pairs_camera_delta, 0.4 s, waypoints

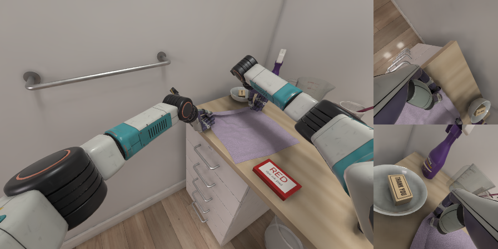R 312 -85 741, 0 77 64, 96 -19 23, 0, tips 15 42 123, 19 53 120, 5 49 123, -12 48 120, -28 50 106. L 90 -41 660, 79 -27 55, 23 -70 -68, 0, tips 14 -42 123, 19 -53 120, 4 -50 124, -12 -48 120, -28 -50 106. Camera 1204, 0 -77 -63

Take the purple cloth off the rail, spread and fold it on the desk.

R: position x=+4 y=-19 z=-29 thumb thumb_x=+3 thumb_y=+25 thumb_z=-13 index index_x=+0 index_y=-12 index_z=-5 middle middle_x=+0 middle_y=-8 middle_z=-4 ring ring_x=+0 ring_y=+0 ring_z=+0 little little_x=+0 little_y=+0 little_z=+0 | L: position x=+3 y=-11 z=-22 rotation rx=+0.0 ry=-0.1 rz=+0.0 thumb thumb_x=+4 thumb_y=-26 thumb_z=-13 index index_x=+1 index_y=+12 index_z=-5 middle middle_x=+0 middle_y=+9 middle_z=-5 ring ring_x=+0 ring_y=+0 ring_z=+0 little little_x=+0 little_y=+0 little_z=+0
